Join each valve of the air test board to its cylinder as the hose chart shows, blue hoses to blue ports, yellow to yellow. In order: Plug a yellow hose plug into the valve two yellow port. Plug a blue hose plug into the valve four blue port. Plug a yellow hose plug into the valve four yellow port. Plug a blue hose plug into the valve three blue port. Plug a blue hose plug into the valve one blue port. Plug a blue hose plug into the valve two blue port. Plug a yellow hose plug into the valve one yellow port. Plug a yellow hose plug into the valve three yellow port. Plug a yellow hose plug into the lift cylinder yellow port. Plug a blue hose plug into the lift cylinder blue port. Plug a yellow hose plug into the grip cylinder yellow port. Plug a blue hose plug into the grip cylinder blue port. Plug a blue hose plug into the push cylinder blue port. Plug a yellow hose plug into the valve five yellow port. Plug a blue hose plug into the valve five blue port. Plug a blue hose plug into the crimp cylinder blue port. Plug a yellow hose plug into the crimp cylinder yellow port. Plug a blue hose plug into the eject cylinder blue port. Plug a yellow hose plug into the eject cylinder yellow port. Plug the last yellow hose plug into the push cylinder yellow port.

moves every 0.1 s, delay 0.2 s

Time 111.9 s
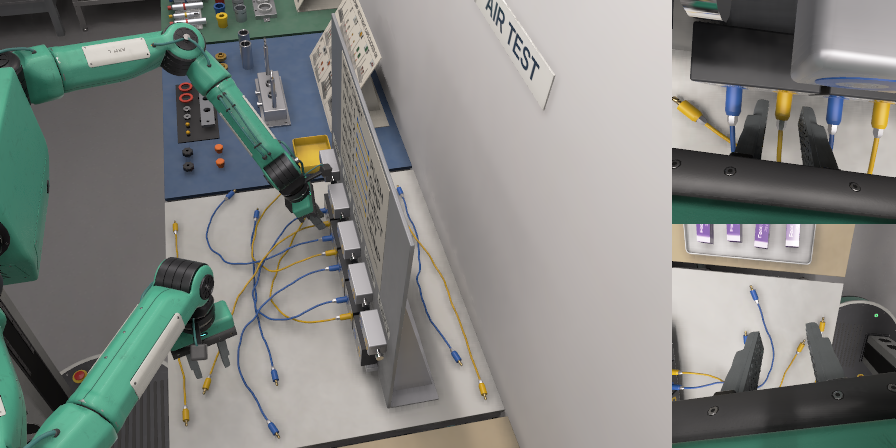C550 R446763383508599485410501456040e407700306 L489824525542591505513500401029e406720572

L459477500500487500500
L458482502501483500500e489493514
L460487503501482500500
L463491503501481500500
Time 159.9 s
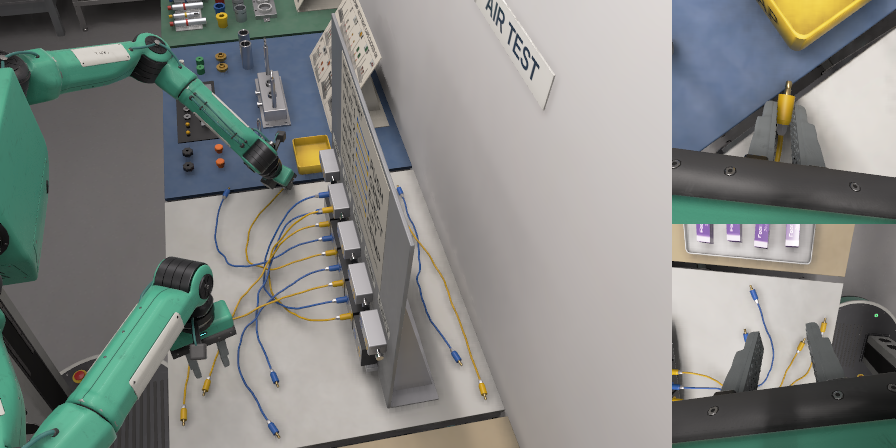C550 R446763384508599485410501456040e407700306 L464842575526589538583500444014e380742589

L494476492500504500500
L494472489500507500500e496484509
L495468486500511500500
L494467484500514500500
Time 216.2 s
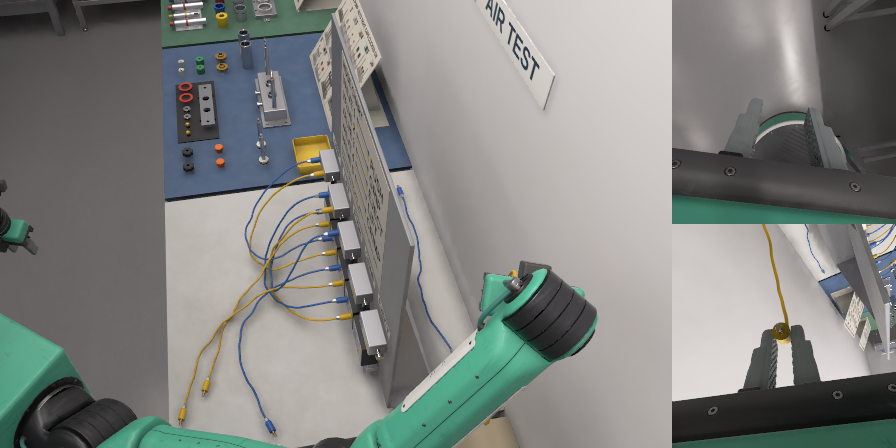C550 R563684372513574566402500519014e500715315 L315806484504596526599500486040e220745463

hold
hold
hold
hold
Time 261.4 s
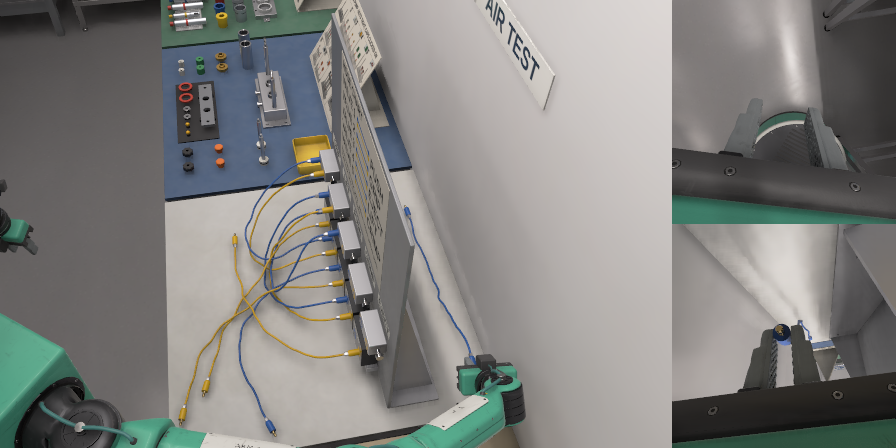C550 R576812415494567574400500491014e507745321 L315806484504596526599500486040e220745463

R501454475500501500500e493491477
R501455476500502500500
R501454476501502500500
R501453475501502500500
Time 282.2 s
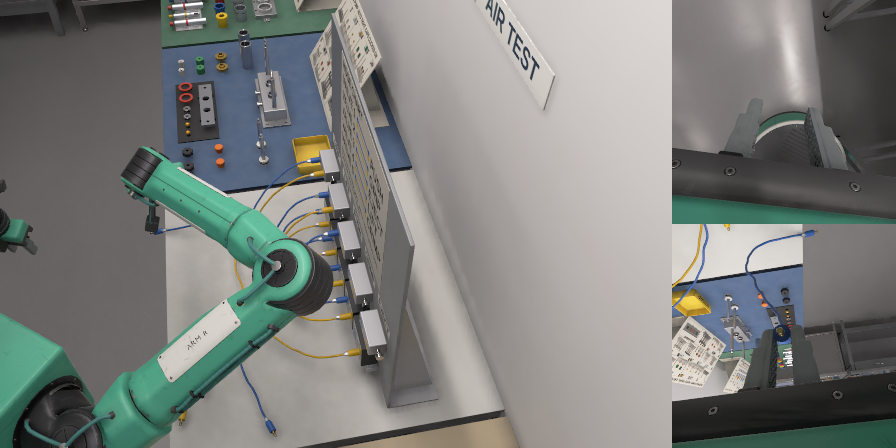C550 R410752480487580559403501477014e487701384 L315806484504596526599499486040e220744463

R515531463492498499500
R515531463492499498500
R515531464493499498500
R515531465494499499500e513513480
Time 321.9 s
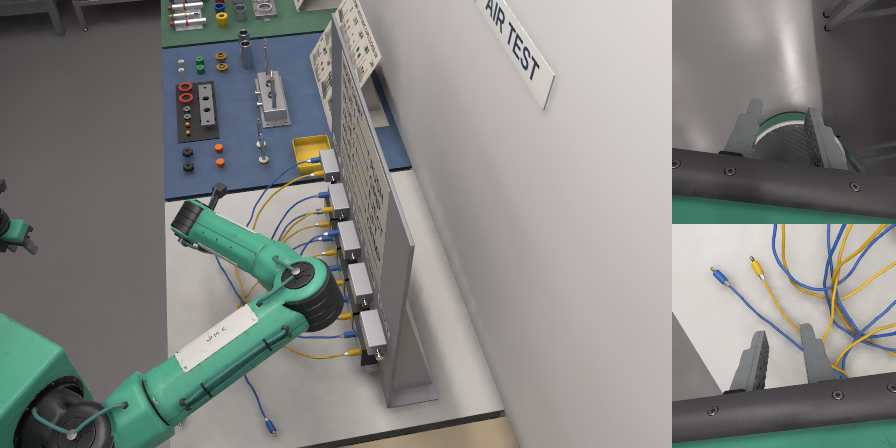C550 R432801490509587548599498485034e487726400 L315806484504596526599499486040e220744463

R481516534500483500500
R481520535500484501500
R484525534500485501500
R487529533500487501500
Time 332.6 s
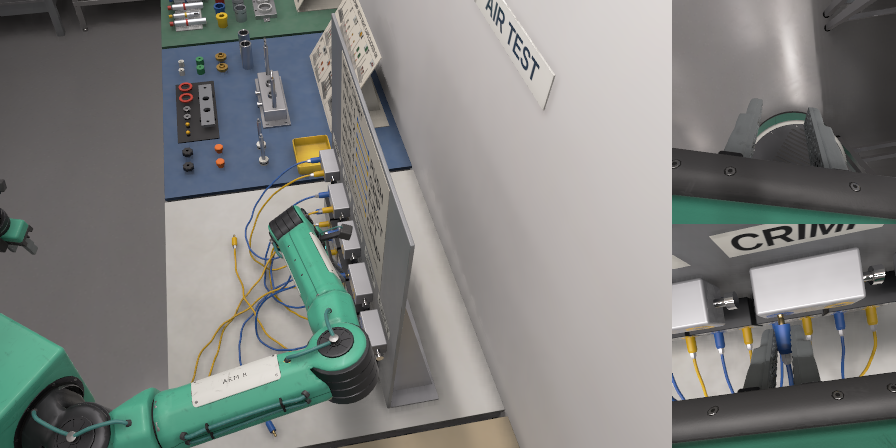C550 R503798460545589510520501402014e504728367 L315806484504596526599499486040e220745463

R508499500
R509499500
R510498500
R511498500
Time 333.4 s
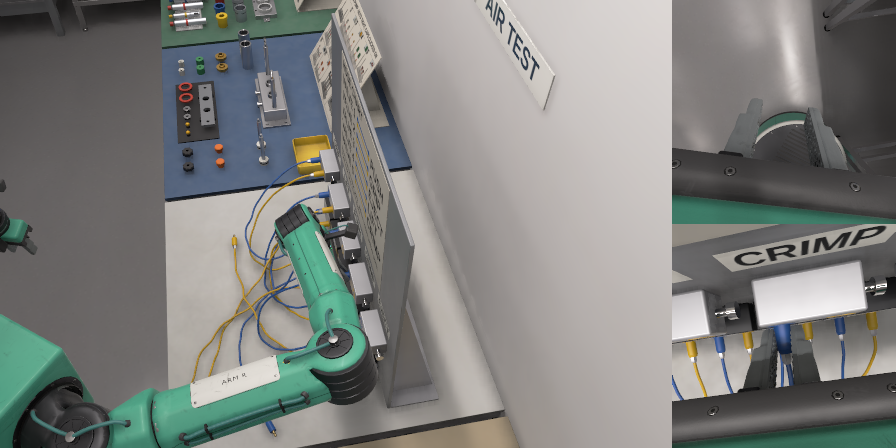C550 R506798460544589509520500402014e504729367 L314806484504596526599499486040e220745463

R499499499
R497499499
R496499498
hold
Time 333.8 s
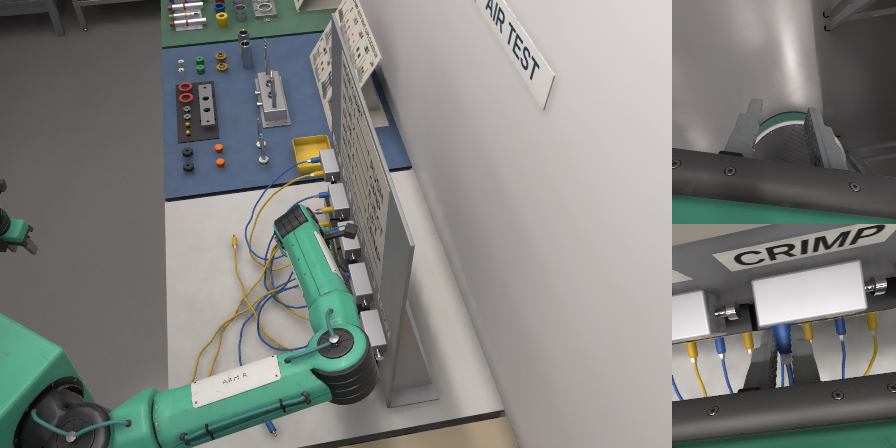C550 R506798460545589510519501402014e504728367 L315806484504596526599500486040e220745463

hold
R497498498500500501514
hold
R498498499
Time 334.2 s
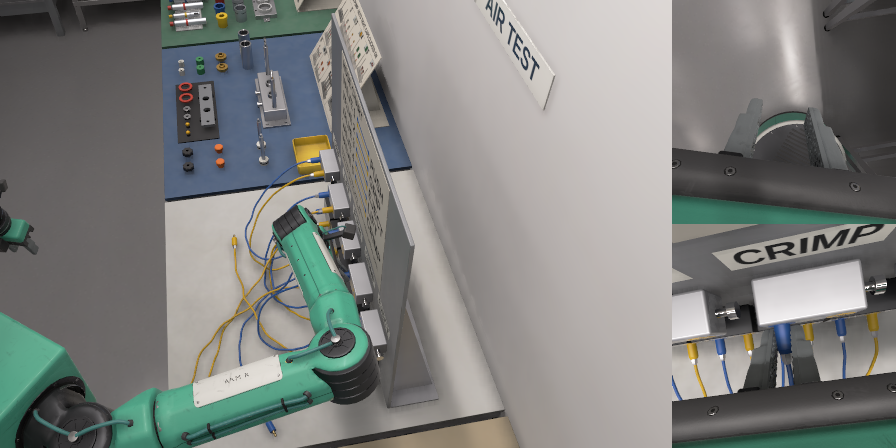C550 R506798460546588510519501402015e504728367 L315806484504596526599500486040e220745463

hold
hold
R500500499
hold
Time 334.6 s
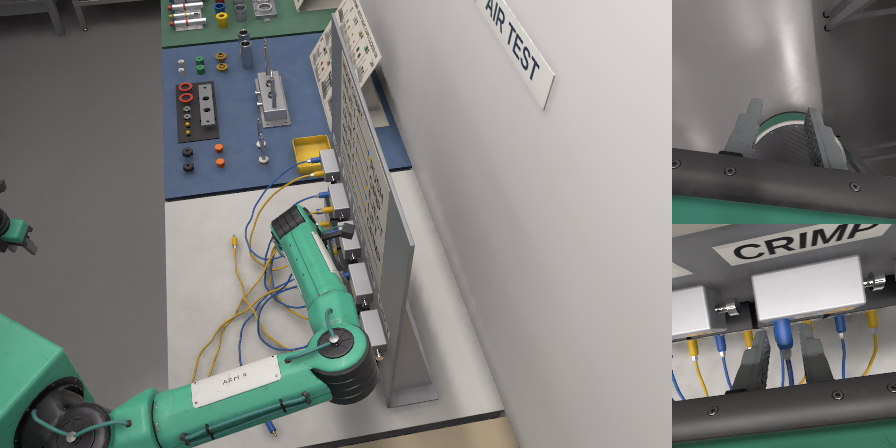C550 R505798460545589510519501402028e504728367 L315806484504596526599499486040e220745463

hold
R495493499
R490486499e497491505
R481480501
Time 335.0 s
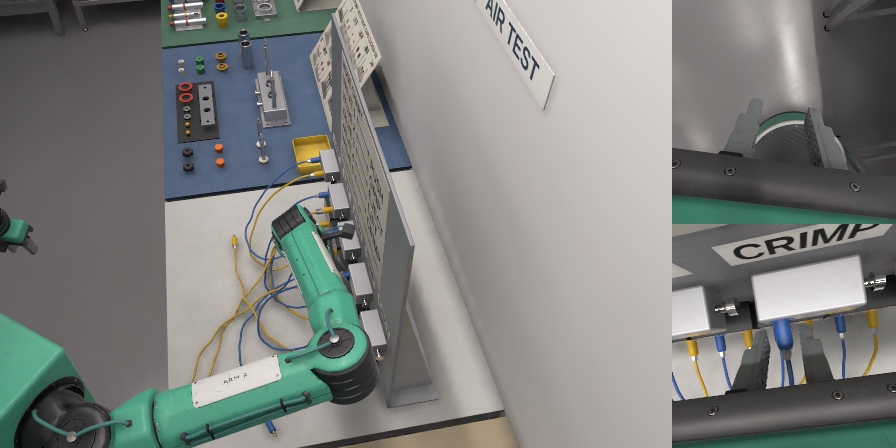C550 R504797460545589510519501402028e504728367 L315806484504596526599500486040e220745463

R472478503500499500500
R463480508499496500500
R457483512499492500500
R454486516499487500500
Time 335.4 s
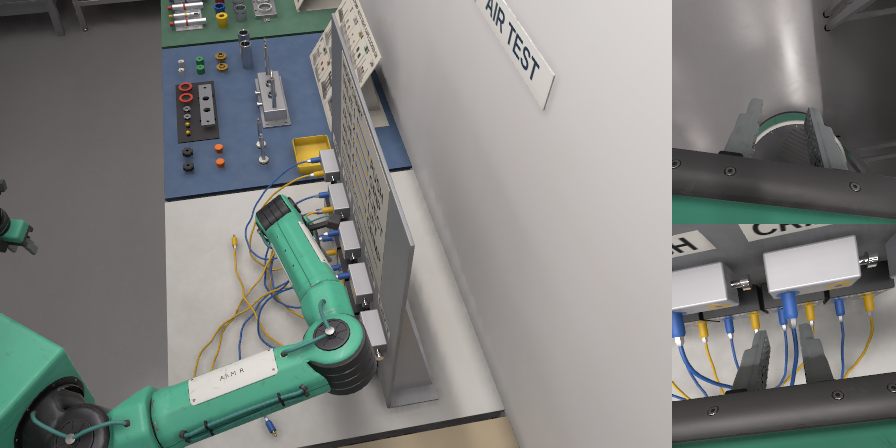C550 R494789462545589511521501402028e502723370 L315806484504596526599500486040e220745463

R456489518499484501500
R459493519499482501500e490493522
R462498520499481501500
R465501521499481501500
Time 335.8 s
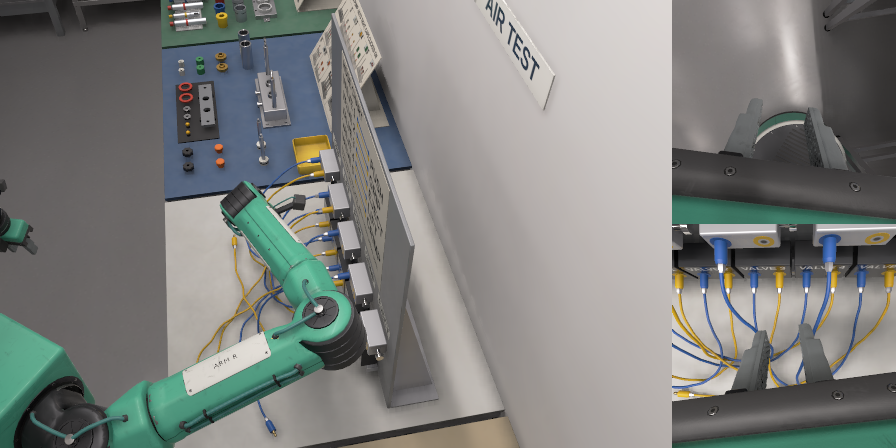C550 R475785469542589518542499409028e498720379 L315806484504596526599500486040e220745463

R468504522499481501504
R470504523499482501500
R471504524499481501497
R473505524500481501500
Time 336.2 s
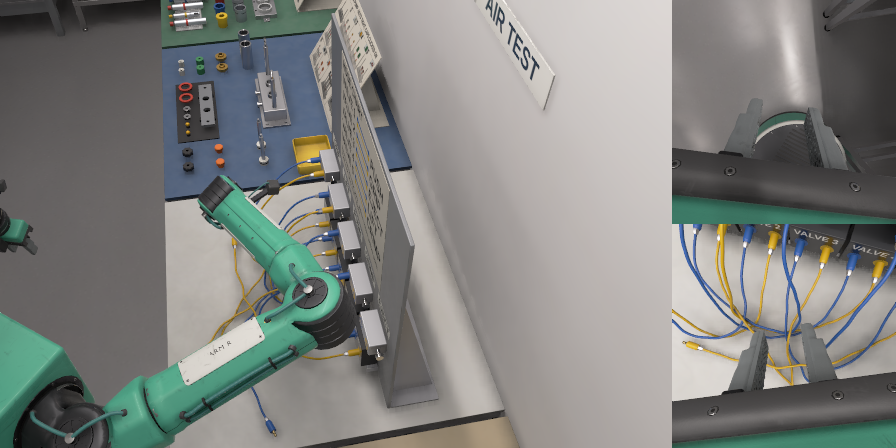C550 R461786479535590527565498424032e494720388 L315806484504596526599500486040e220744463

R475507523500482501500e490504519
R477509523499482502500
R478511523499481501500
R479514522499481501500
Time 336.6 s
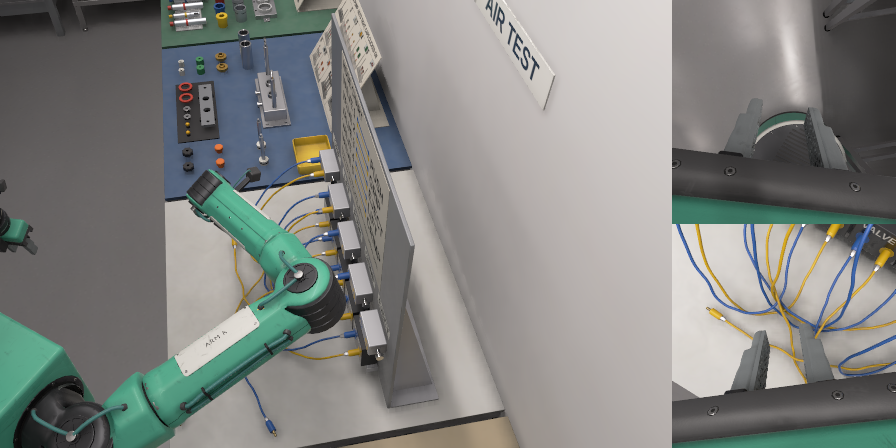C550 R450789489525591534583498444028e489722396 L315806484504596526599499486040e220744463

R479515521500482501500
R480517523500482501500
R481520526500481501504
R482523527499481501500
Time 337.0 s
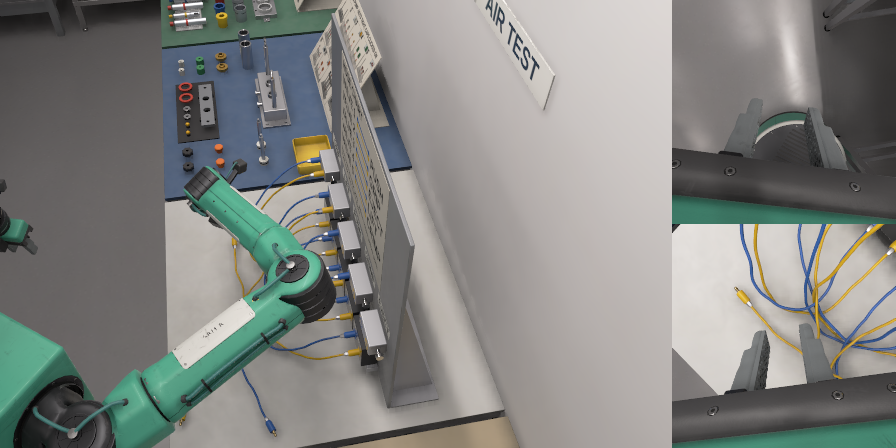C550 R441796499514592538595498467028e485727403 L315806484504596526599499486040e220744463

R483525526499482501497
R485531526499482501500
R488537525500483501500
R492539520500487501500
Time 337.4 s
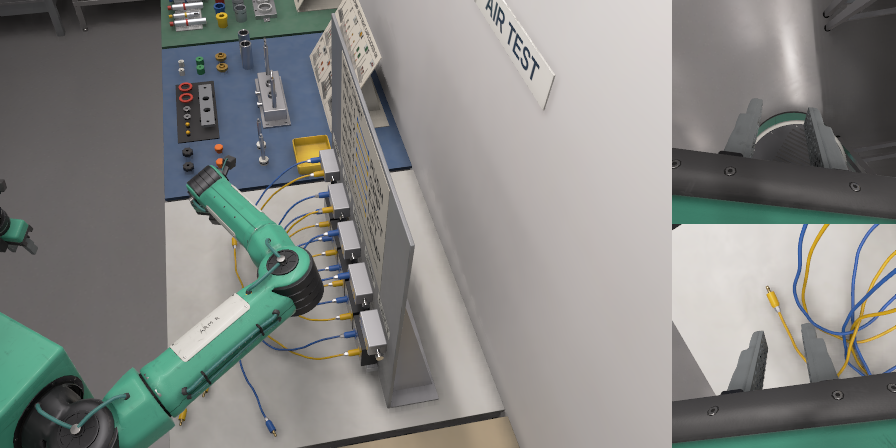C550 R433807510503592538600499494030e480736412 L315806484504596526599499486040e220744463

R496537514500492501500
R499533509
R502528505501499500500
R503521502
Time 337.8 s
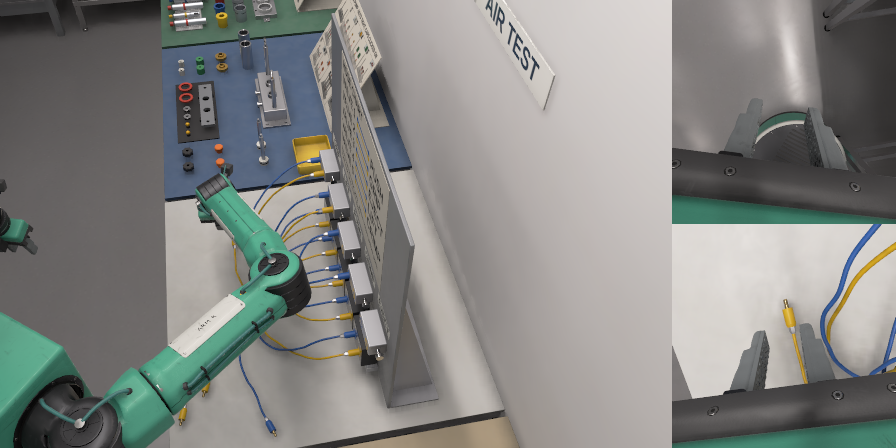C550 R431823518497593537600501507030e474748417 L315806484504596526599499486040e220744463

R503515500
hold
R501501499
hold
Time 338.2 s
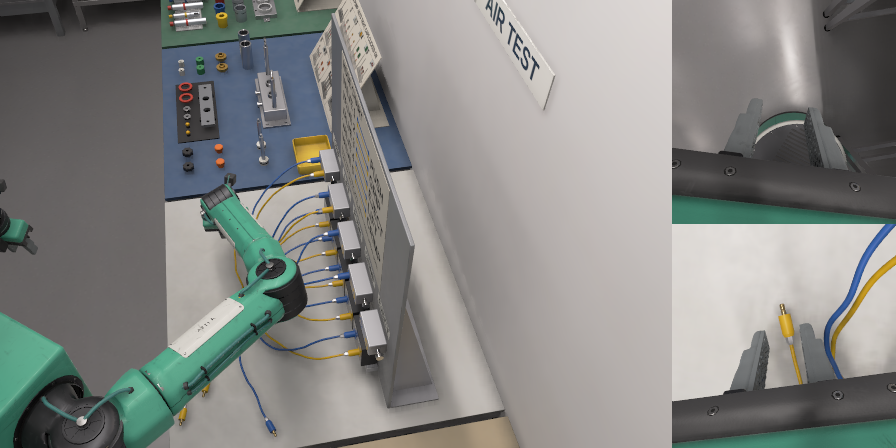C550 R432830518497593538600500508030e473752418 L315806484504596526599499486040e220744463

hold
R500506500500499500503
R500513501500498500497
R500519501499497500500
R500519501e492511505
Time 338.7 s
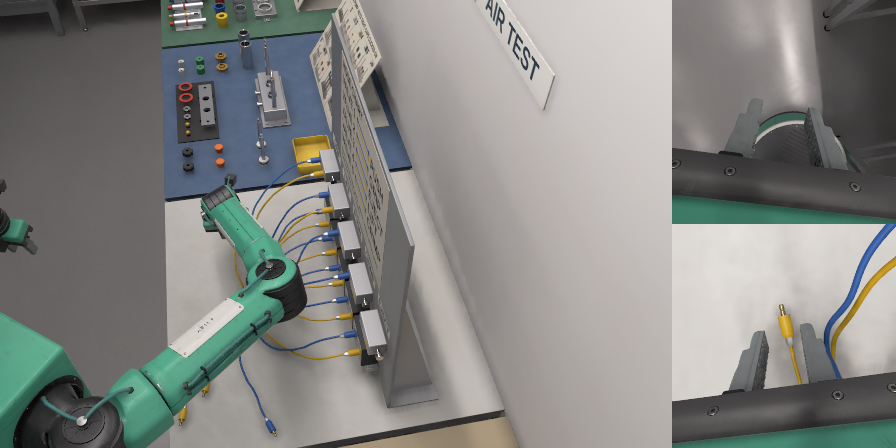C550 R432832519497593538600500509033e473754418 L315806484504596526599499486040e220744463

R500518500500499500500
R500515499
R500512499
R501507499500500500503
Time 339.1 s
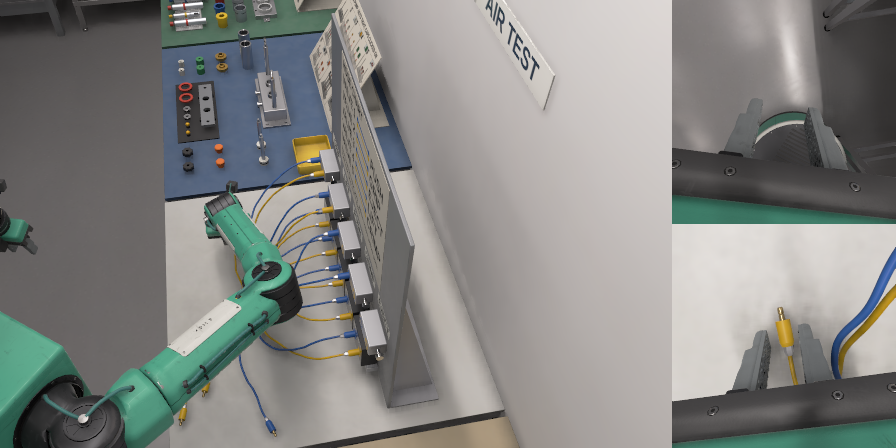C550 R432840520496593537599500511027e470758419 L315806484504596526599499486040e220744463

R501504499
R501501498501500500495
hold
R501501499500500500500
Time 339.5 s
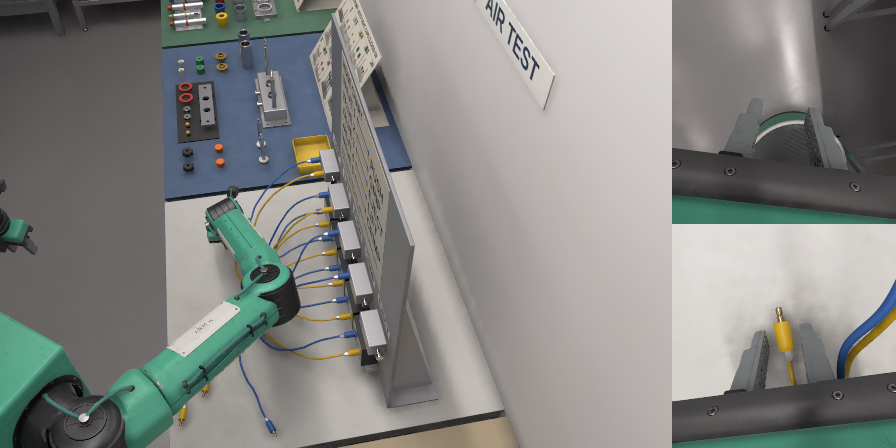C550 R432843520496593537599500511029e470759420 L315806484504596526599499486040e220744463

R500502499499500500476
hold
R500501498500500500500
hold
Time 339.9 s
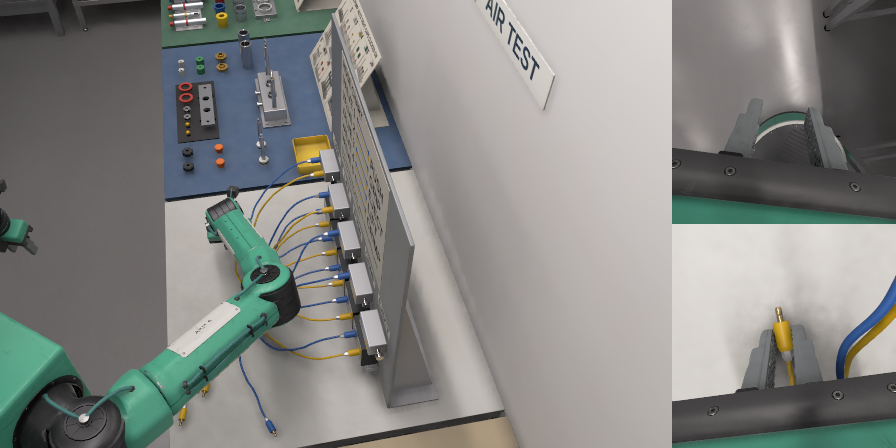C550 R432843520496593537599500511014e470759420 L315806484504596526599499486040e220744463

hold
hold
R500496496
R500490494
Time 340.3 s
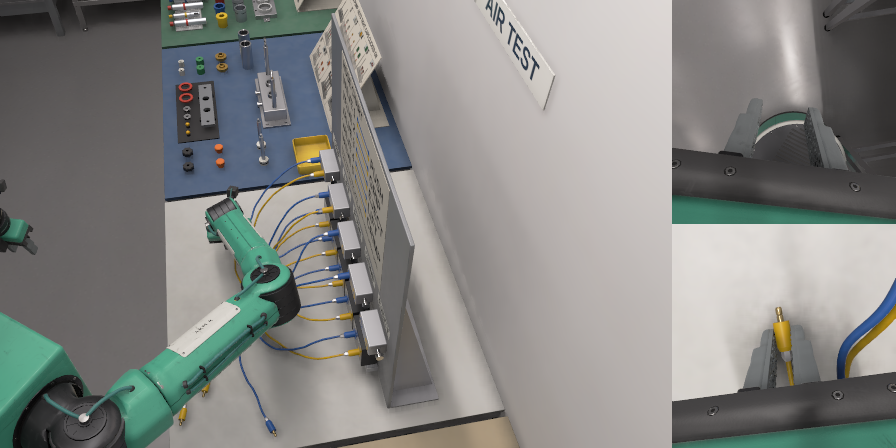C550 R432843520496593537599500511014e470759420 L315806484504596526599499486040e220744463

R499480489
R499474484
R499470479
R499471477500502500500
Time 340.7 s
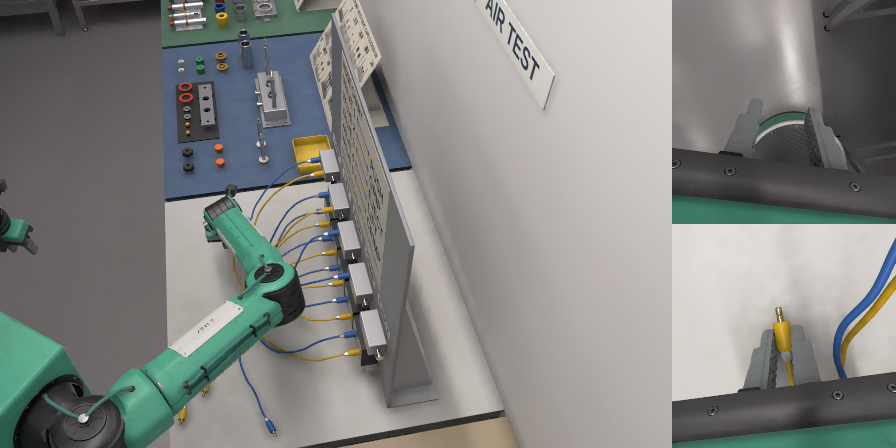C550 R431836516496593537599500511014e474754417 L315806484504596526599499486040e220744463

R500472475500505500500
R502473474500509501500
R504474471499513501500
R506474469499515500500
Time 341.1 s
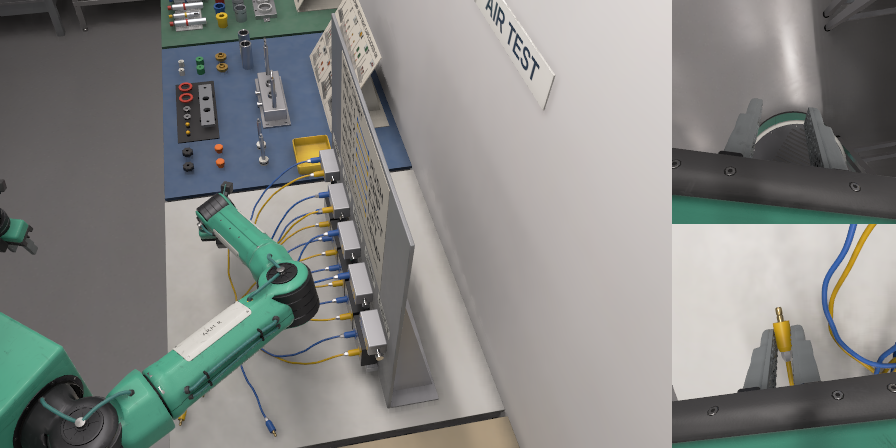C550 R432825507498593538600500504014e481746411 L315806484504596526599499486040e220744463

R507475469500516500500e511479485
R507477470500517500500
R508479469499518500500
R508480469499518500500
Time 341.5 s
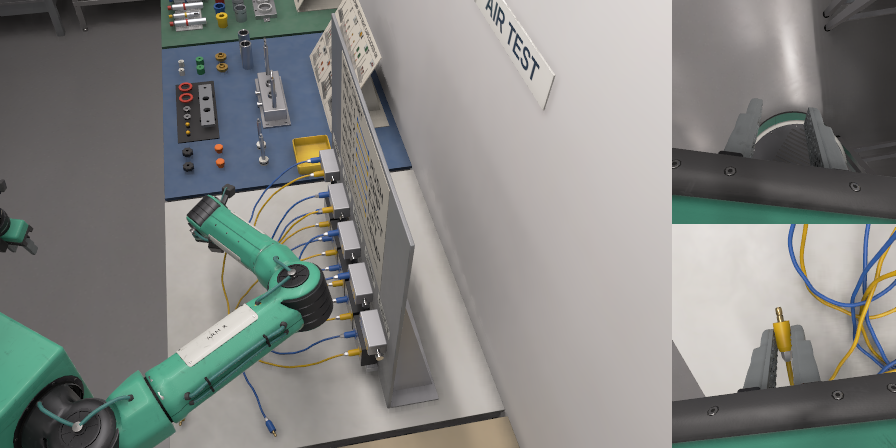C550 R434815494507593537598500481014e487737404 L315806484504596526599499486040e220745463

R509483469500518500500
R511484470500519500500
R512485470499519500500
R512485471499519500500
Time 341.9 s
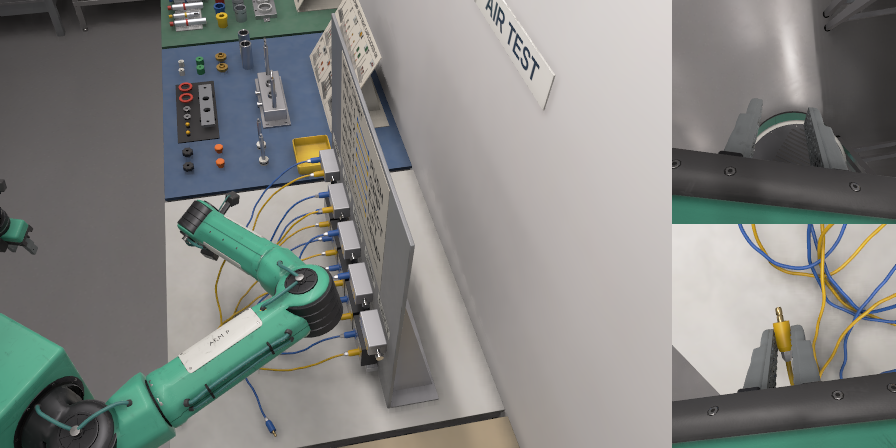C550 R438808482516593534590500456014e491732397 L315806484504596526599499486040e220745463

R512487470500518500500
R513487470500518500500
R516488470500519500500
R518489471499519500500
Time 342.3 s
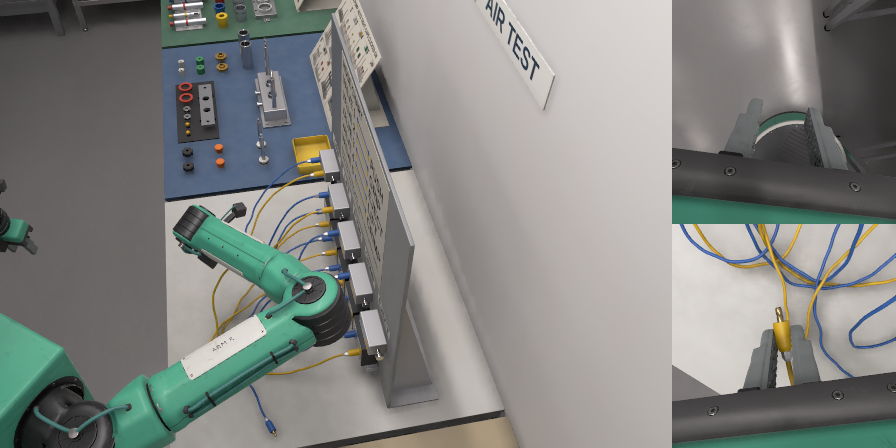C550 R444802470524593529575501434014e494729390 L315806484504596526599499486040e220745463

R520489472499519500500
R521489473500518500500e508492481
R524491474500518500500
R526492475500518500500
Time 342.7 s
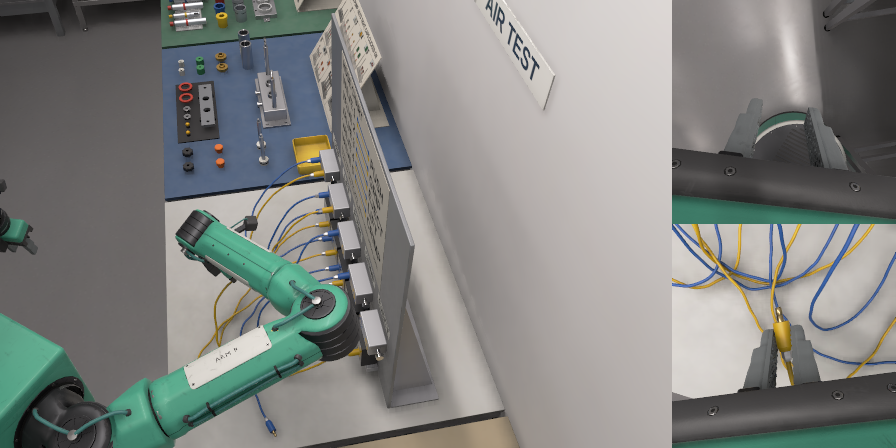C550 R452798459531593521555500416014e498726382 L315806484504596526599499486040e220744463

R529495475499517500500
R531495476500516500500
R534498478500514500500
R535499482500512500500
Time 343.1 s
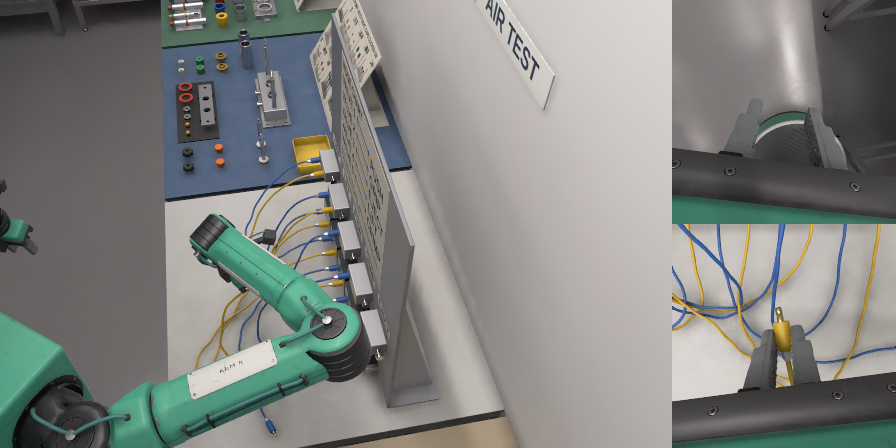C550 R464795449535593512532500405014e502726371 L315806484504596526599499486040e220744463

R536501487499509499500
R536503492500505499500e504503480
R536505496
R536504498500500500500
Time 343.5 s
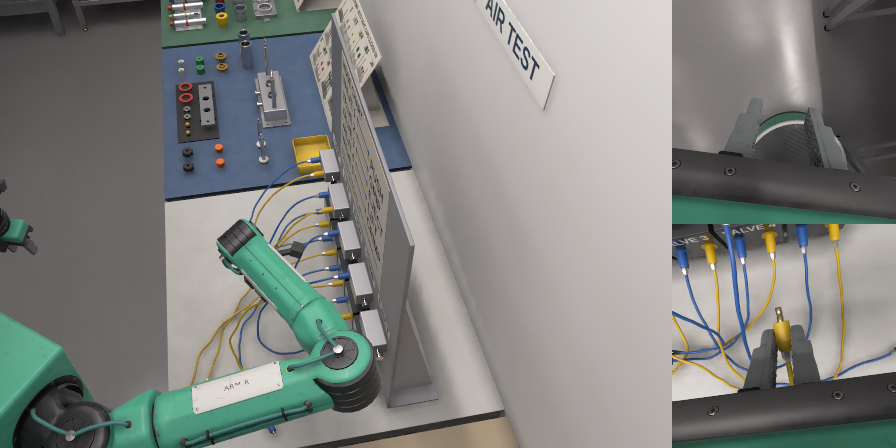C550 R479796444536593507520500402014e505728361 L315806484504596526599499486040e220744463

R535505500
R531505502
R526503503
R521501503
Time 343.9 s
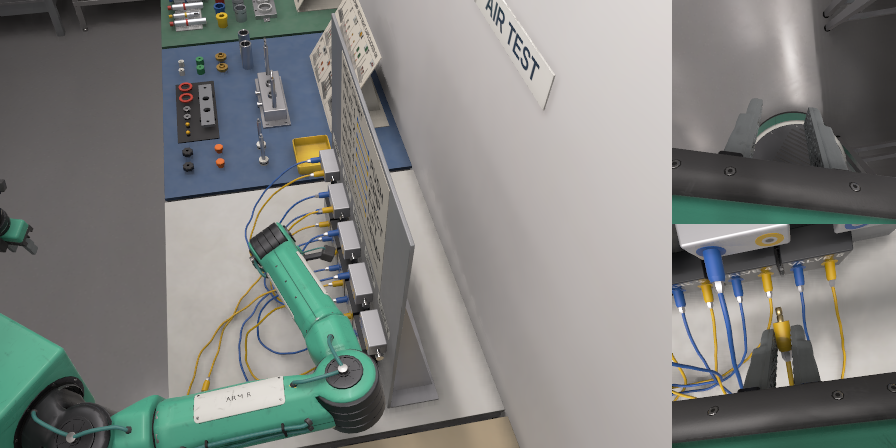C550 R493798445536593507519500402014e506730355 L315806484504596526599500486040e220745463

R517501502
R512501500
R507501499
hold
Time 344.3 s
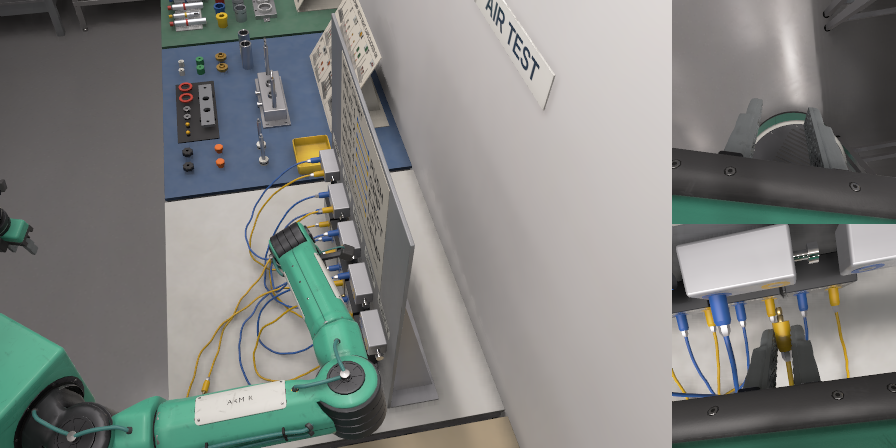C550 R501799446536593507520500402014e507731354 L315806484504596526599500486040e220745463

hold
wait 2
R502497500
R504495500501500500500
R505495500
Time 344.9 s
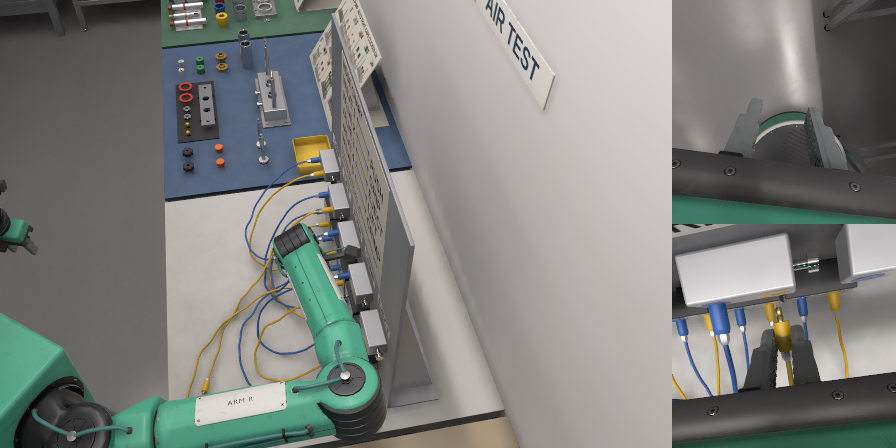C550 R502800446536593507520500402014e507731354 L315806484504596526599500486040e220745463

R505497499
R505499500
R505499500
R505499500
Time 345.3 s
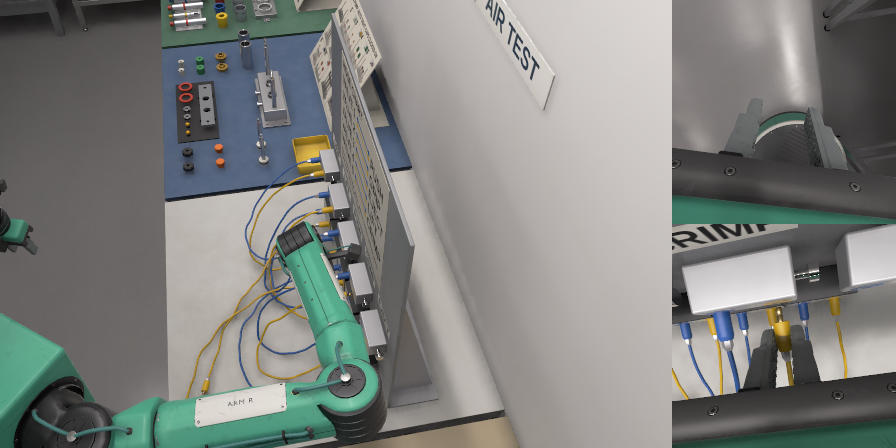C550 R504798446536593508520501402014e507731353 L315806484504596526599500486040e220745463

R505499500
R504499500500500499500
hold
hold
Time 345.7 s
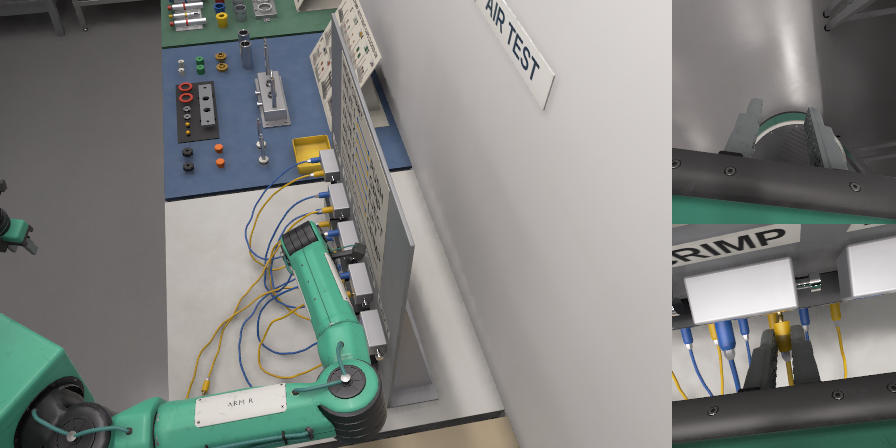C550 R506798447536593508520500402014e507732353 L315806484504596526599499486040e220745463

hold
R504499500
R506499500
R508499501
R509499501e499497503
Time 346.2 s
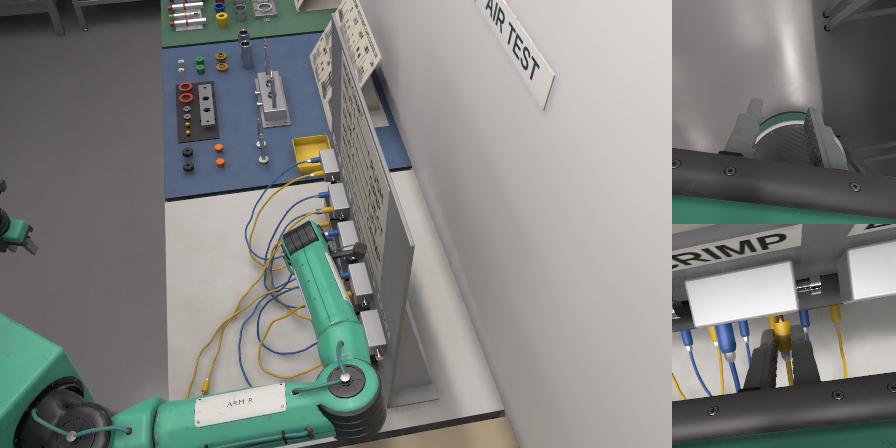C550 R506798447536593507520500402014e507732353 L315806484504596526599499486040e220745463

R511499501
R510499501
hold
hold
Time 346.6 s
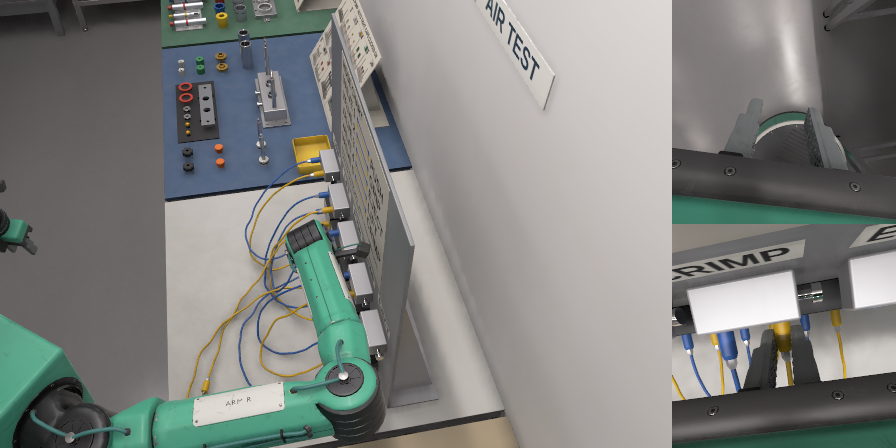C550 R507798447536593507520500402014e507731354 L314806484504596526599499486040e220745463

R506499501
R503500500
R501500500
R498500499
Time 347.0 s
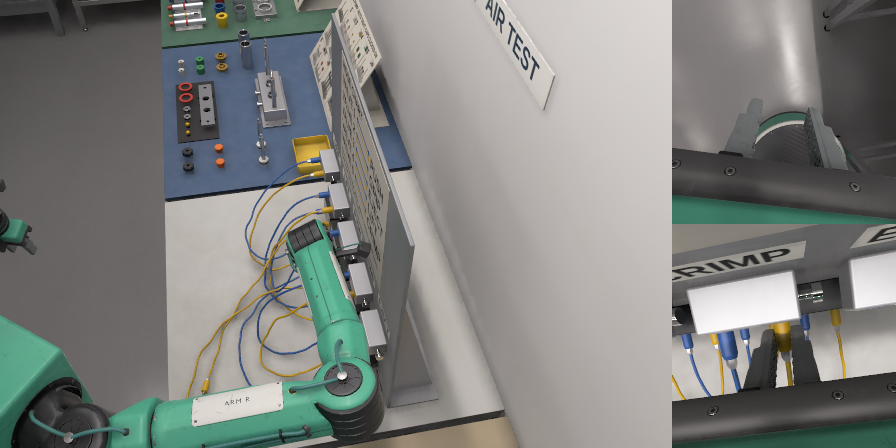C550 R507798447536593507519500402014e507731354 L314806484504596526599499486040e220745463

hold
hold
hold
R498500499500500500515
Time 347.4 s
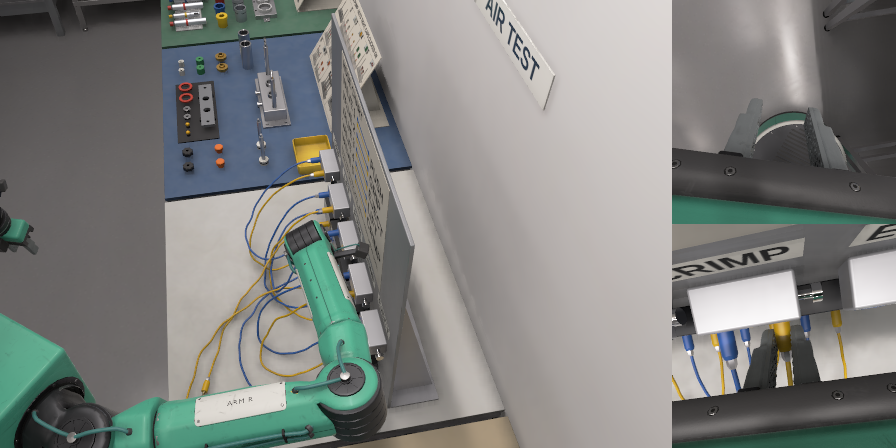C550 R507798447537593508519500402014e507731354 L315806484504596526599500486040e220745463

hold
hold
hold
hold
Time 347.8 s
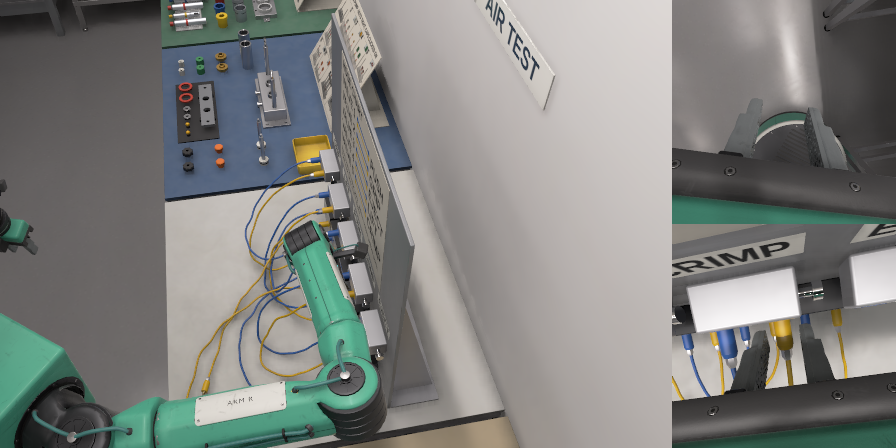C550 R507799447537592507519500402029e507731354 L315806484504596526599500486040e220745463

hold
R496492497
R492485494
R485477488
R479475481500501501500
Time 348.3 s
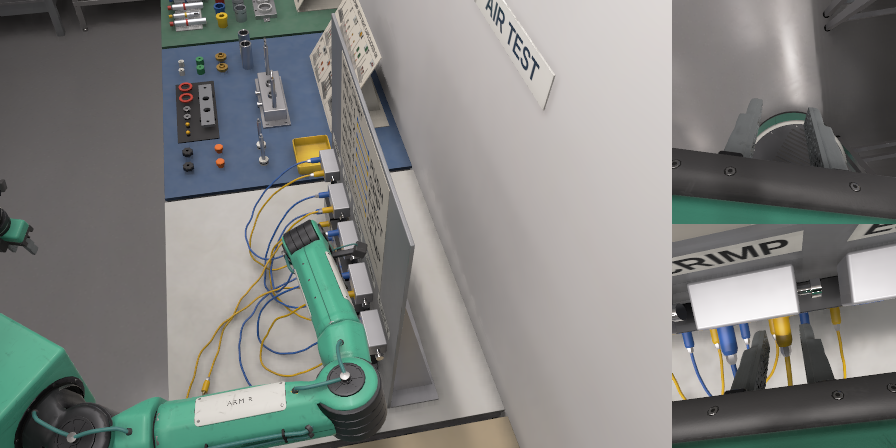C550 R506796446537592507519500402029e507730353 L315806484504596526599500486040e220745463

R475478473500506501500
R473485467500512500500
R473492466500516500500e500495490
R475497467500518500500
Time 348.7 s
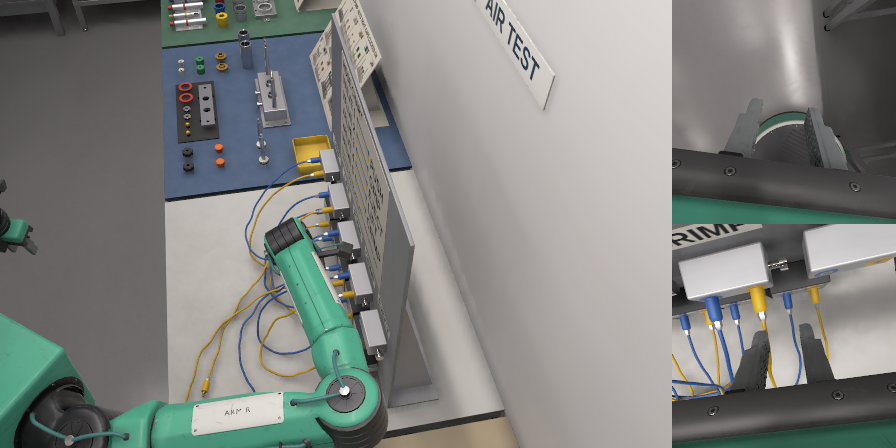C550 R496787436537593505511501401029e507728346 L315806484504596526599500486040e220745463

R477501468499518500500
R478503469499518500500
R481505471500518501500
R482507472500518501504
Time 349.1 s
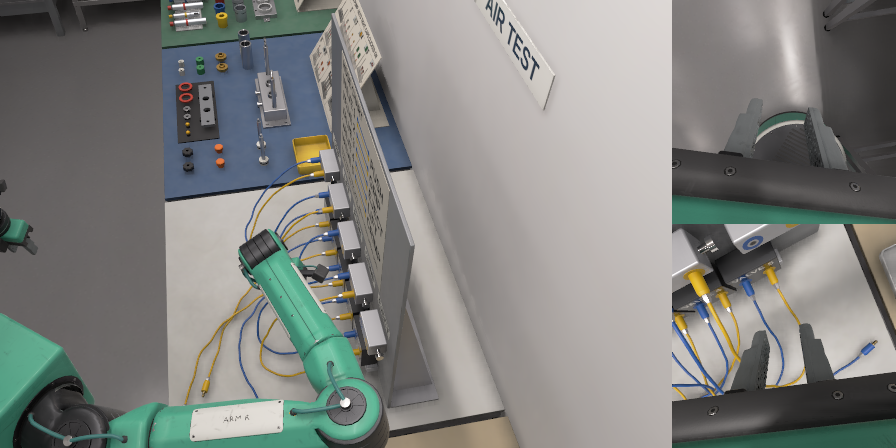C550 R487787423538592495486501401029e507728343 L315806484504596526599500486040e220744463

R483509473500518500500e500501497
R483511475499518500497
R484513476499518500500
R485515476500518500500
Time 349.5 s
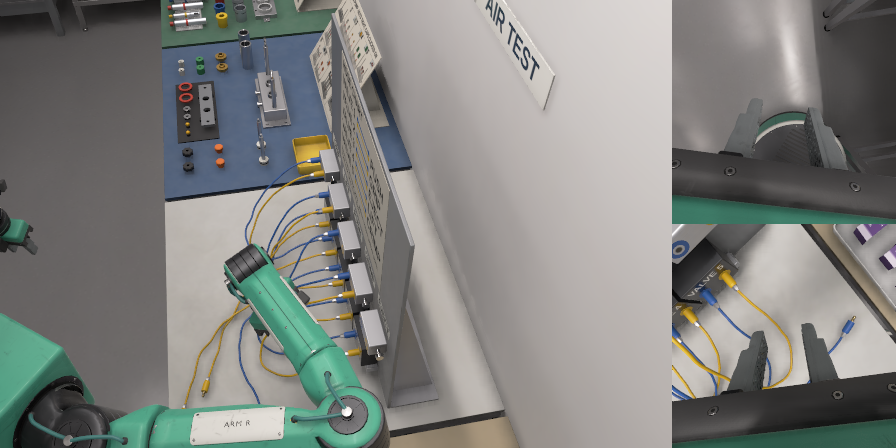C550 R480791412535593486461501408030e507729340 L315806484504596526599500486040e220744463

R486518475500518500500
R486521476500517501500
R485524479500517501500
R485527481500517500506
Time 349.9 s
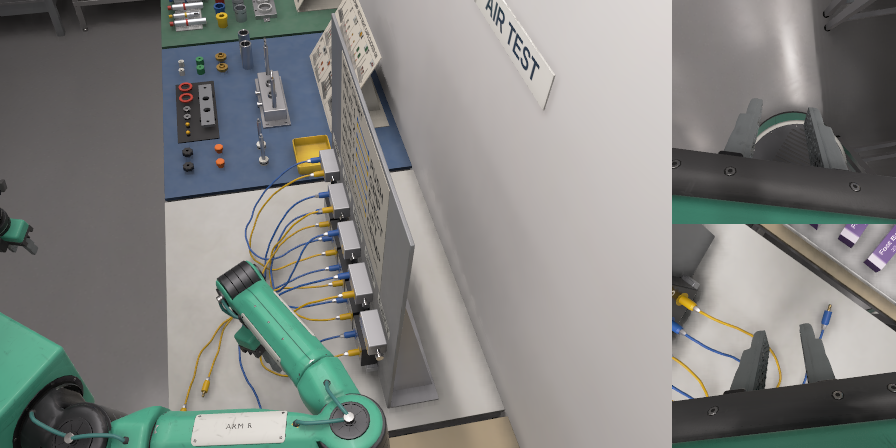C550 R474799402530593477439501421029e508733338 L315806484504596526599500486040e220744463

R487532482500518500500e501510501
R489535483500517500500
R490536486500514500497
R491536488500511500500
